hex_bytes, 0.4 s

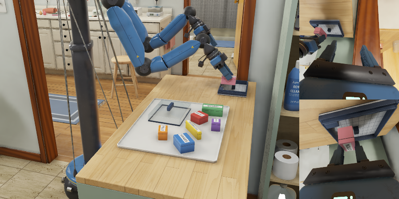R 392 525 1525, 61 77 -21, 32 0 95, 34. L 339 424 1756, 54 77 -35, 55 0 84, 70. Base. Camera 611, -1 39 92, 100 2 0

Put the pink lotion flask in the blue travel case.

82D819839800800800D14800800800800800800415800800800
